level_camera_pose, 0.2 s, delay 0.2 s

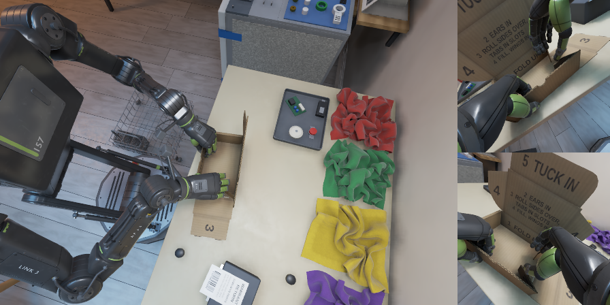R -63 746 203, 10 95 30, 99 -11 4, 39, tips 16 21 124, 21 74 125, 4 74 125, -12 75 122, -27 77 109. L -100 797 315, -3 98 -19, -92 5 40, 0, tips 15 -43 124, 21 -56 126, 4 -52 124, -12 -49 121, -27 -51 109. Base. Camera 1615, -1 93 37, 100 1 0
R484686301510595530599489504039t500500500i500500500m500500500r500500500l500500500 L475699329497598481408505540000t500500500i500500500m500500500r500500500l500500500 B500500500

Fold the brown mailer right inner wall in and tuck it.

R481680288508598519587484546041t499498500i500499500 L475701329496598481408504540000t500463478i498526487m500504499r500503498
